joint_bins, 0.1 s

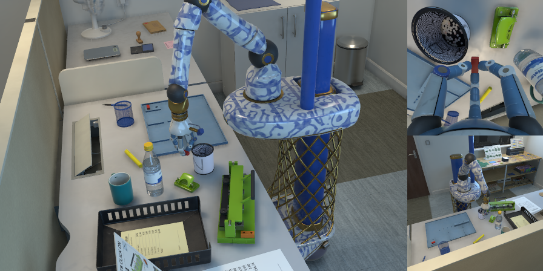R joints 0 39 20 124 -37 24 38, 413 105 105, 0 -3 -100, 98 21 -1, 13, tips 0 -15 146, 13 7 146, -13 7 146. Torso joints 593. Base. Camera 595 1566 1106, -15 -83 -54, -97 22 -6

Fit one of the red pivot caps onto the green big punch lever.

116 130 129 122 133 132 129 0 128 128 128 128 128 128 128 128 128 128 128 128 128
